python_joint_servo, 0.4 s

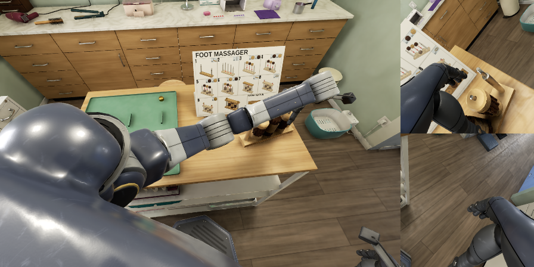R joints 35 -10 0 136 0 -100 0, 276 -330 938, -17 12 -98, 80 -56 -21, 96, tips 15 -12 123, 21 106 124, 4 106 125, -13 107 122, -28 104 102. L joints -15 64 -32 48 -1 -84 55, 664 -19 1008, 0 -1 -100, -95 -31 0, 96, tips 15 12 123, 21 -105 125, 4 -106 126, -12 -106 122, -28 -103 103. Torso joints 647. Base. Head 33 56. Camera 93 38 1496, 47 31 -83, 55 -83 0
right.servo_j([0.619, -0.183, -0.001, 2.370, 0.002, -1.749, -0.001])
right.gripper.move(0.096)
right.move_thumb(0.015, -0.012, 0.123)
right.move_index(0.021, 0.106, 0.124)
right.move_middle(0.004, 0.106, 0.125)
right.move_ring(-0.013, 0.107, 0.122)
right.move_little(-0.028, 0.104, 0.102)
left.servo_j([-0.268, 1.111, -0.560, 0.838, -0.018, -1.467, 0.960])
left.gripper.move(0.096)
left.move_thumb(0.015, 0.012, 0.123)
left.move_index(0.021, -0.105, 0.125)
left.move_middle(0.004, -0.106, 0.126)
left.move_ring(-0.012, -0.106, 0.122)
left.move_little(-0.028, -0.103, 0.103)
torso.move(0.647)
base.move(0.000, 0.000, 0.000)
head.move(0.584, 0.970)

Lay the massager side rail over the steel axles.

right.servo_j([0.619, -0.184, 0.000, 2.369, 0.003, -1.748, -0.002])
left.servo_j([-0.091, 1.005, -0.582, 1.222, -0.012, -1.706, 0.899])
left.move_thumb(0.015, 0.011, 0.124)
left.move_index(0.021, -0.104, 0.125)
left.move_middle(0.004, -0.104, 0.126)
left.move_ring(-0.012, -0.104, 0.122)
head.move(0.583, 0.969)
